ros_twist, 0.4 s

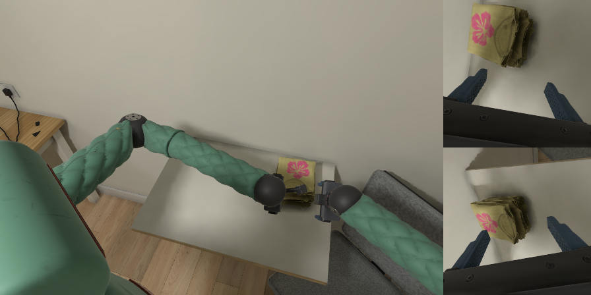R 665 -343 162, 50 25 -83, -82 -17 -54, 96. L 637 -204 162, 55 -3 -83, -83 -17 -54, 96. Base. Camera 47 -284 1017, 62 29 -73, 38 -92 -4

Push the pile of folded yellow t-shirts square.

right_twist: {linear: {x: -0.046, y: -0.019, z: 0.049}, angular: {x: -0.03, y: 0.15, z: 0.01}}
right_gripper: {position: 0.109}
left_twist: {linear: {x: -0.049, y: -0.004, z: 0.048}, angular: {x: -0.04, y: 0.15, z: 0.00}}
left_gripper: {position: 0.109}
cmd_vel: {linear: {x: 0.000, y: 0.000}, angular: {z: 0.000}}
